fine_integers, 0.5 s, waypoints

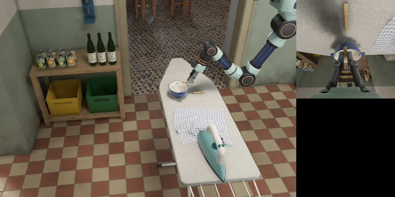R 476 -90 984, 43 -5 -90, 11 99 0, 9. Base. Camera 1014 1285 1985, -15 -77 -62, -98 21 -2
47554,-9041,98445,1537,26878,-397,878,0,0,0

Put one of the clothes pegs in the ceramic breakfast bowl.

53477,-9075,98645,1467,27517,-323,41,15,-1,-2
